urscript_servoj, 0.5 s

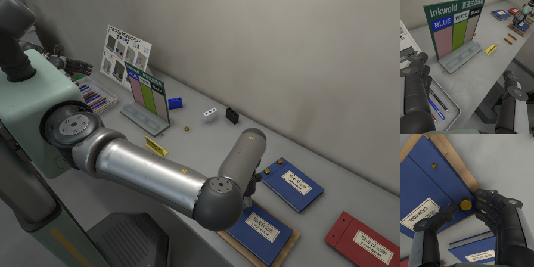R joints 93 78 -112 105 -72 -4 56, 420 -468 59, -1 0 -100, 49 87 0, 30, tips 0 -25 145, 23 22 146, 0 23 147, -23 22 146. L joints -57 42 80 129 -77 37 144, 300 399 262, 54 -66 -51, -71 -69 14, 126, tips 0 76 145, 23 -74 147, 0 -74 147, -23 -74 147. Torso joints 730. Base. Camera -13 -738 900, 47 52 -71, 72 -70 -4
servoj([1.6271, 1.3576, -1.9500, 1.8325, -1.2584, -0.0711, 0.9794]) # right
rq_move(194) # right
set_thumb([0.000, -0.025, 0.145]) # right
set_index([0.023, 0.022, 0.146]) # right
set_middle([0.000, 0.023, 0.147]) # right
set_ring([-0.023, 0.022, 0.146]) # right
servoj([-0.9994, 0.7318, 1.3903, 2.2568, -1.3406, 0.6403, 2.5109]) # left
rq_move(0) # left
set_thumb([0.000, 0.076, 0.145]) # left
set_index([0.023, -0.074, 0.147]) # left
set_middle([0.000, -0.074, 0.147]) # left
set_ring([-0.023, -0.074, 0.147]) # left
set_torso([0.730])
set_base([0.000, 0.000, 0.0000])

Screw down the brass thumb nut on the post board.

servoj([1.6702, 1.3539, -1.9998, 1.8340, -1.2513, -0.0626, -0.1864]) # right
set_thumb([0.000, -0.024, 0.145]) # right
set_ring([-0.023, 0.022, 0.147]) # right
servoj([-0.9992, 0.7321, 1.3915, 2.2571, -1.3410, 0.6408, 2.5119]) # left
set_base([0.000, 0.000, 0.0001])
